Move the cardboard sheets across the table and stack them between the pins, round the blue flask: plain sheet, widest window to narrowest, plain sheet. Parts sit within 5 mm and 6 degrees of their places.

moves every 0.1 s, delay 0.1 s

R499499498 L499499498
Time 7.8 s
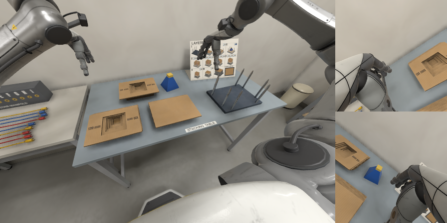C547 R546559380500600500464500593104t509490633i525612635m507613635r489613631e627535316 L417555366500600500536500407104t509510633i525388635m507387635r489387631e372548284 E479548

hold
Lr499511501
Lr499545493
Li501500500r500562468
Lr501551444
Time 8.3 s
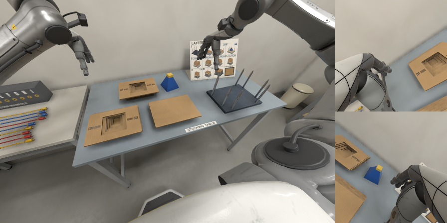C547 R546559380500600500464500593104t509490633i525612635m507613635r489613631e627535316 L417555366500600500536500407104t509510633i525388635m507387635r487421628e372548284 E479548

Lr502522452
hold
Lr500499492
hold
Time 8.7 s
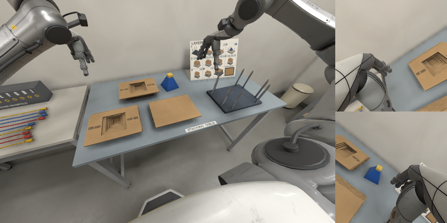C547 R546559380500600500464500593104t509490633i525612635m507613635r489613631e627535316 L417555366500600500536500407104t509510633i526388635m507387635r489457573e372548284 E479548

hold
Rr500489501
Rr499455493
Ri501500500r499438468
Rr500450443
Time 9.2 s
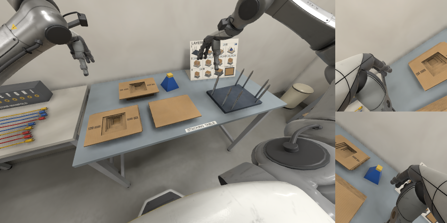C547 R546559380500600500464500593104t509490633i525612635m507613635r488593632e627535316 L417555366500600500536500407104t509510633i526388635m507387635r489456571e372548284 E479548

Rr500479452
hold
Rr501500493
Rt500502501i500499500 Lt500498501i500501500
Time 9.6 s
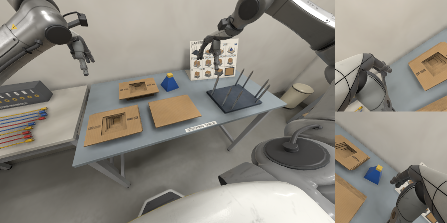C547 R546559380500600500464500593104t509490633i526612635m507613635r488544573e627535316 L417555366500600500536500407104t509510633i526388635m507387635r489456571e372548284 E479548

R500495499t501506501i500496501m500496500r501500499 L495495497t501494501i500504501m500504500e497495497
R500489499t501505500i500494500m500495500 L488489495t501491501i500507501m500507500e491485490
R499484498t500503500i500495500m500495500 L476489491t502491500i500509500m500510500e485484482
R499484497i500496500m500495500 L464494486i500510500m500510500
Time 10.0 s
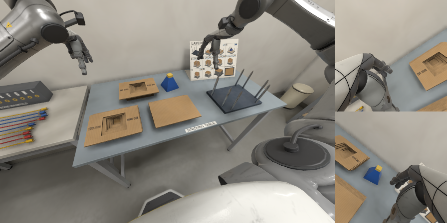C547 R546558380500600499464500593098t509494634i526607636m507609635r489544571e627535316 L415554365500600500536500407097t509505634i526392636m506392635r489456571e370545282 E479548

R499488498i500497500m500495500 L457498484i500510499m500510500
L455498484t501497499i500510500m500510500
Rt499501500i500498500 L459499486t501493500i500510500m500511500
Rt500514502i499492501m500491500r500500497 L467499488t502491500i500510500m500511500
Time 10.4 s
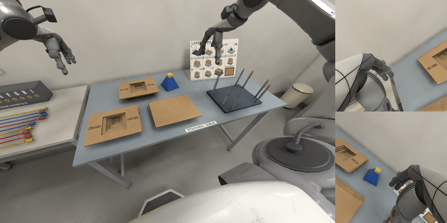C547 R546552380500600500464500593091t510496634i526603636m506603635r489544571e626534317 L398552360500600500536500407076t511498634i526406635m506405635r489456571e362543271 E479548

Rt500501500i500501500m500499500r500499500 L478500491t502490500i500510500m500511500
Rt500499499m500502500r500500501 Lt502490500i500505500m500507500
Rt500496498 Lt502489500i500505500m500505500
Rt499501500i500498500m500499500 L500499499t499500500i500501500m500501500
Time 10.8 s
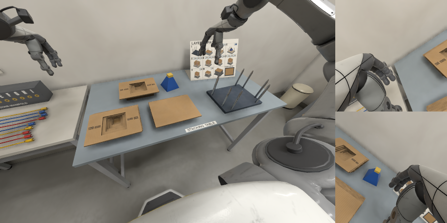C547 R547552380500600500464500593086t510500635i525602636m506601635r489543571e626534317 L388552357500600500536500407051t513486634i526418636m506418635r489456571e358544264 E479548

Rt500514502i500491501m500492500r500500497 Lt500493499i499507499m500506499r500500499
Rt500501500i500501500m501500500r500500499 Lt500499500i500502500m500502500r501500500
R499498497t500496499m500504500r500500501 Lt501496500i500501500r500500501
R499498497t499493498i500505499 L499498497t500494500i500502500m500502500r500500501
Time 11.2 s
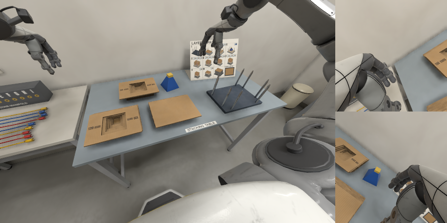C547 R547552380500600500464500593075t511506636i525598636m507597635r489543570e626534317 L388552357500600500536500407039t514479634i525423635m506423635r489456571e358544264 E479548

Rm500502500 Lt500500501i501500500m501500500
R500498498 Lt500499500i500501500
Li500499500
Li500499500m500499500
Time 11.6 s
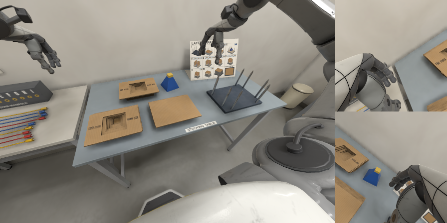C547 R546552380500600500464500593087t510499634i526603635m507603635r489544571e626534317 L388552356500600500536500407038t514477634i526423635m507423635r489456571e357544264 E479548

hold
R497499498500500501500
R493500495498501504500
R487501492496502509500e499503502
R480501489493503513500e499502502
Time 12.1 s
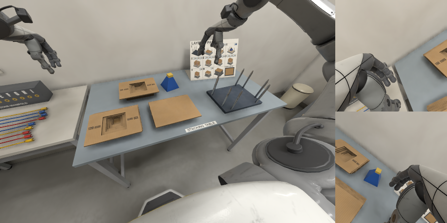C547 R545552379498600498465501594087t510499634i526603635m507603635r489544571e626534318 L388552356500600500536500407037t514476634i526423635m507422635r489456571e357544264 E479548

R474499486490504518500e499503502
R468497483486506523500e500503501
R464493481482509527500e500503501
R461488479477512530500e499503502
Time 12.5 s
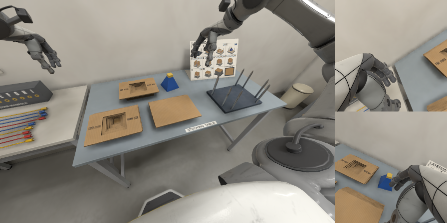C547 R533552374473595485470506595087t510499634i526603635m507603635r489544571e626535317 L388552356500600500536500407037t514476634i526423635m507422635r489456571e357544264 E479548

R460482480472514534500e500505501
R462475483466517537500e500506501
R466469489459520538500e501505500
R471463498453523539500e500505501
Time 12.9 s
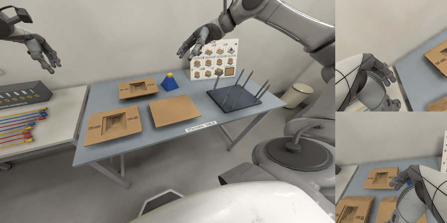C547 R515543365429561464481532593087t510499634i525603635m507603635r489544572e626536317 L388552356500600500536500407037t514476634i526423635m507422635r489456571e358544264 E479548

R479460510447525540500e501506500
R488460523441526540500e501508501
R497463536436527541500e500508502
R505467545432527541500e499507503
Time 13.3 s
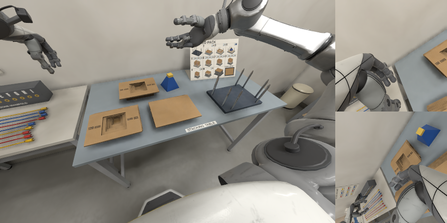C547 R505524370403486478476580555087t510499634i525603635m507603635r489544572e627537317 L388552356500600500536500407037t514476634i526423635m507422635r489456571e358544264 E479548

R510473548430525541500e498505504
R510480547429522542500e494504508
R507486541429518542500
R501493532429515541500
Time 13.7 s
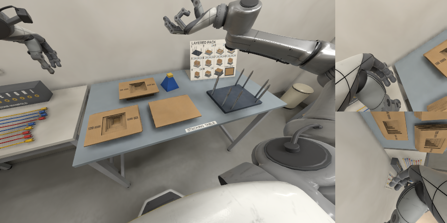C547 R509511393431447550433573485087t510499634i525603635m507603635r489544572e626538318 L388552356500600500536500407037t514476634i526423635m507422635r489456571e357544264 E479548

R494499521430512538500
R489507512432511535500
R487516507434513532500
R490526505435516528500
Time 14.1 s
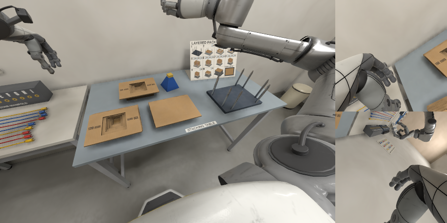C547 R509513406464498593407493464087t510499634i525603635m507603635r489544572e621536323 L388552356500600500536500407037t514476634i526423635m507422635r489456571e358544264 E479548

R495533505440519523500
R502536506447522518500
R509537506454523512500
R513535505461523508500e487503512
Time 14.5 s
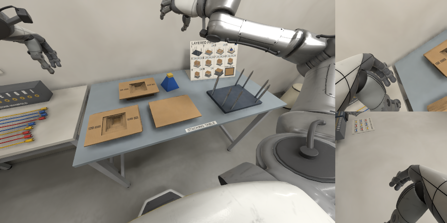C547 R507529409476564573416449518087t510499634i526603635m507603635r489544572e615534329 L388552356500600500536500407037t514476634i526423635m507422635r489456571e358544264 E479548

R515531503467522505500e487505512
R515528501472521504500
R514524500476518502500
R512519498481515500500
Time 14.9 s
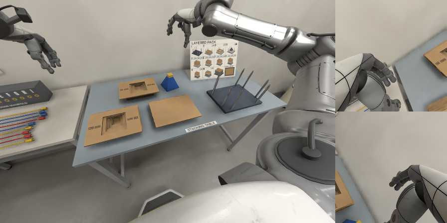C547 R513544409485591538435462565087t510499634i526603635m507603635r489544572e612535332 L388552356500600500536500407037t514476634i526423635m507422635r489456571e358544264 E479548

R509514497486512500500
R507509497490509500500e493503506
R505505498494506499500e493503506
R502502498497502499500e496504504
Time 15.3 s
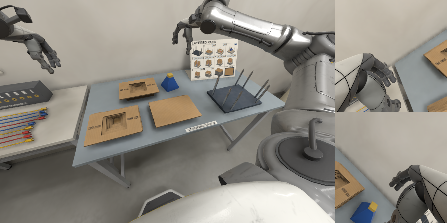C547 R518551408489598519449479583087t510499634i526603635m507603635r489544572e610535334 L388552356500600500536500407037t514476634i526423635m507422635r489456571e358544264 E479548

R500500498
R500499499500500500500
hold
hold
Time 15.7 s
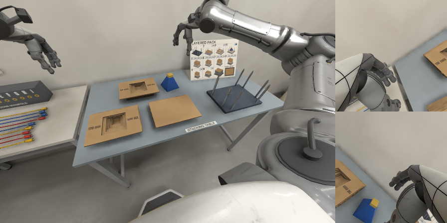C547 R518552408490598516450481585087t510499634i526603635m507603635r489544572e609536334 L388552356500600500536500407037t514476634i526423635m507422635r489456571e358544264 E479548

R498507504
R495519512
R493531520
R492538525 L500500499
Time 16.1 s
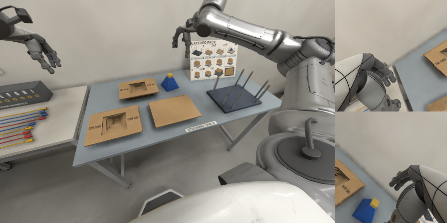C547 R517558412490598516450481585087t510499634i526603635m507603635r489544572e608538336 L388552356500600500536500407037t514476634i526423635m507422635r489456571e358544264 E479548

R491540527
R491541527
R491540526
R491541526e480521512
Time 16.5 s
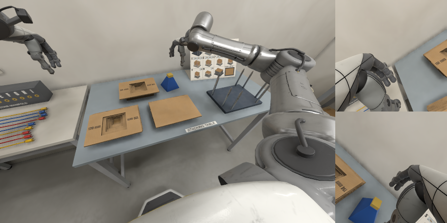C547 R513575423490598515450482585087t510499634i526603635m507603635r489544572e602548341 L388552356500600500536500407037t514476634i526423635m507422635r489456571e358544264 E479548

R491537524e480521510
R493530520e481520509
R496519512e487512506
R498507504
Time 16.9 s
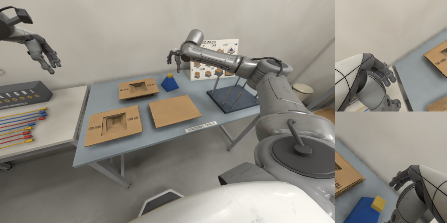C547 R510590433490598515450482585087t510499634i526603635m507603635r489544572e595556344 L388552356500600500536500407037t514476634i526423635m507422635r489456571e358544263 E479548

hold
hold
hold
hold
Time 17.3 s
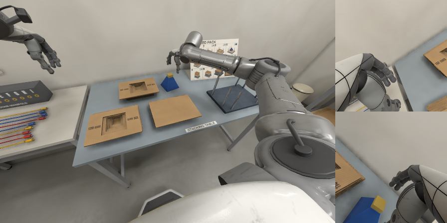C547 R510591434490598516450481585087t510499634i526603635m507603635r489544572e594557345 L388552356500600500536500407037t514476634i526423635m507422635r489456571e358544264 E479548

hold
R501499500
hold
hold
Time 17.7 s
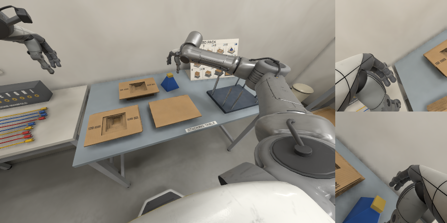C547 R510591434490598516450481585087t510499634i526603635m507603635r489544572e594557345 L388552356500600500536500407037t514476634i526423635m507422635r489456571e358544264 E479548

R494509509498501498500t500501500i500499500
R488521520495501497500t501505500i500495500m500496500
R485530522495501497500t501506500i500494500m500495500
R488533517496501497500t501506500i500494500m500495500
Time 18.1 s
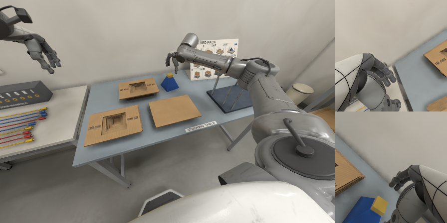C547 R507597440493599511451486586081t511502634i525599635m507600635r489544572e587558348 L388552356500600500536500407037t514476634i526423635m507422635r489456571e357544264 E479548

R494531509t501506500i500494500m500495500
R499526502t501505500i500494500m500495500
R501516498t501505500i500495500m500495500
Rt501505500i500495500m500495500
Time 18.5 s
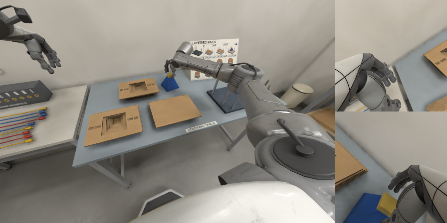C547 R505609443495599509451490587067t512509634i525592635m507594635r489544572e579564350 L388552356500600500536500407037t514476634i526423635m507422635r489456571e358544263 E479548

Rt501505500i500495500m500495500
Rt501504500i500495500m500495500
R500499499t501504500i500495500m500495500
Rt501504500i500495500m500495500
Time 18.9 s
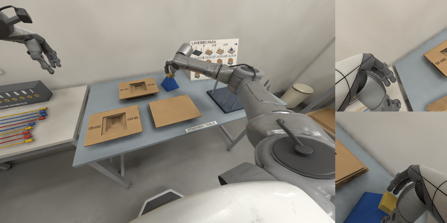C547 R505610443495599509451490587055t513515634i525585635m507587636r489544572e579565350 L388552356500600500536500407037t514476634i526423635m507422635r489456571e358544264 E479548

Rt501504501i500495500m500495500
Rt501503501i500495500m500495500
Rt501503500i500495500m500495500
Rt501505500i500495500m500495500
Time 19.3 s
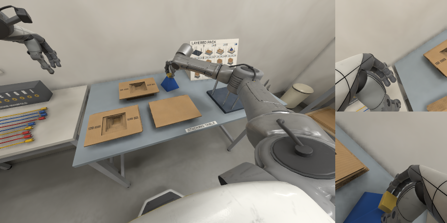C547 R505610443495599509451490587044t513520634i525579635m507581636r489544572e579565350 L388552356500600500536500407037t514476634i526423635m507422635r489456571e358544264 E479548

Ri500495500m500495500
Rt501504500i500501500m500495500
Rt501505500m500494500
Rt500505499i500496499m500497499
Rt501516496i499490498m500493497r500500497
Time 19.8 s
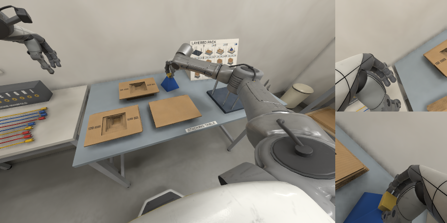C547 R505610443495599509451490587036t514524634i525577635m507576636r489544572e579565350 L388552356500600500536500407037t514476634i526423635m507422635r489456571e358544264 E479548

Rt502526493i499486497m499487495
Rt502528491i498486496m499486494r500500497
Rt502528491i498485496m499485494r500500497
R500496498t502528491r500500497
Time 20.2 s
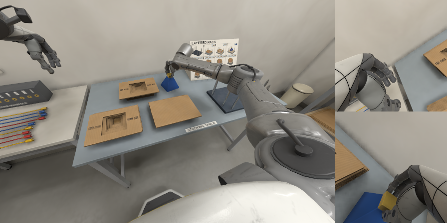C547 R505610443495599509451490587033t515526634i526575635m507575635r489544568e579565350 L388552356500600500536500407037t514476634i526423635m507422635r489456571e358544264 E479548

R501486497t502528492r500500497
R502473494t502528492m500486495r500501497
R504462487500501500500t502528491r500501497
R506455480500502500500t502529491r500501497e514479497
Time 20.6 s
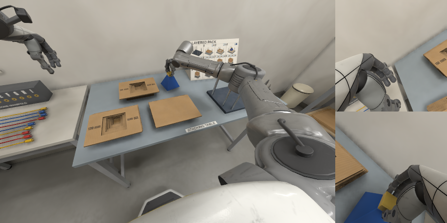C548 R505606442495599509451490587032t514526634i525574635m507574635r489544564e580562349 L388552356500600500536500407037t514476634i526423635m507422635r489456571e358544263 E479548

R508452473500502500500t502529491i499486497e519475495
R510452468500503500500t502529491r500501498
R511454467500503500500t502529491
R511453467499503500500t502529491r500501499
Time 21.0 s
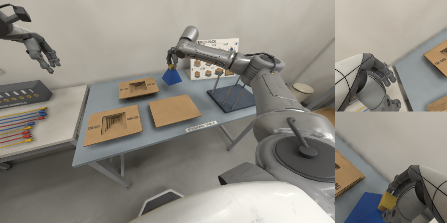C547 R508587432495599510454489588032t514526634i526574635m507574635r489545561e590552347 L388551356500600500536500407037t514476634i526423635m507422635r489456571e358543264 E479548

R511453466499503500500t502529491
R512454465499503500500t502529491
R519458465499503500500t502529491
R528466466499503500500t502529491e527478481
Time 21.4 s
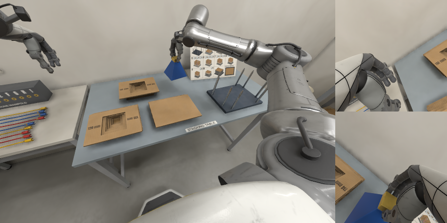C547 R513568418495599511459488590032t514526634i526574636m507574635r489546560e599543342 L388551356500600500536500407037t514476634i526423635m507422635r489456571e358543264 E479548

R538477468499503500500t502529491i498486496e533481475
R546488471499504500500t502529491e537484469
R550496473499504499500t502529491
R551497474499503500500t502529491
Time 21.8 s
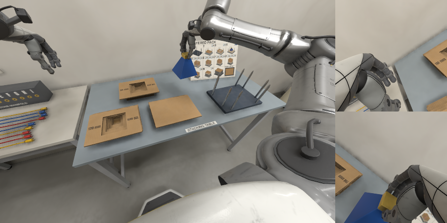C547 R528560405496599511463489592032t514526634i526574635m507574635r489546560e613536331 L388552356500600500536500407037t514476634i526423635m507422635r489456571e358544264 E479548

R551498474499503500500t502529491
R550498475499504500500t502529491
R544498477t502529491
R536497481499502500500t502529491
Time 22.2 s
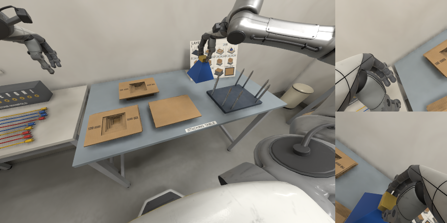C547 R549560395496599511468489594032t514526634i526574635m507574635r489546560e629527311 L388552356500600500536500407037t514476634i526423635m507422635r489456571e357544264 E479548

R520497489t502529491
R506497496500501499500t502529491
Rt502529491
R499498499t502529491
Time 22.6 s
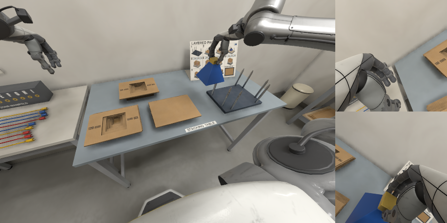C547 R559559391497599510470489595032t514526634i526574635m507574635r489546560e633521300 L388552356500600500536500407037t514476634i526423635m507422635r489456571e357544264 E479548

Rt502529491
Rt502529491
R500497496t502529491
Rt502529491
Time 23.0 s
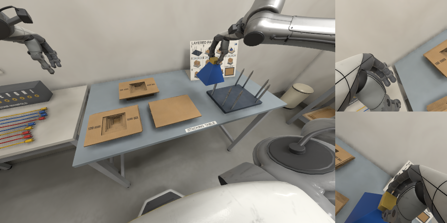C547 R559560390497599510470489595032t514526634i526574635m507574635r489546560e633521300 L388552356500600500536500407037t514476634i526423635m507422635r489456571e357544264 E479548

R499497497t502529491
Rt502529491
Rt502529491
Rt502529491
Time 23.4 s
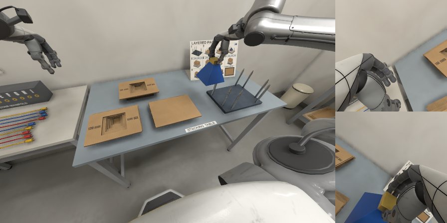C547 R559559390497599510470489595032t514526634i526574635m507574635r489546560e633521299 L388552356500600500536500407037t514476634i526423635m507422635r489456571e357544264 E479548

Rt502529491 B500499500
Rt502529491 B499495500
Rt502529491 B499488500
Rt502529491 B498479500
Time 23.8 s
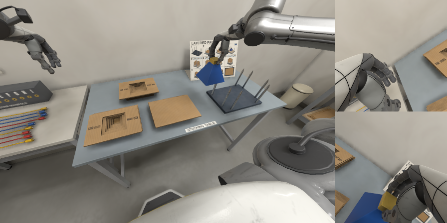C547 R559559390497599510470489595032t514526634i526574635m507574635r489546560e634521299 L388552356500600500536500407037t514476634i526423635m507422635r489456571e358544264 E479548

Rt502529491 B497472500
Rt502529491 B496465499
Rt502529491 B495459499
Rt502529491 B494452500
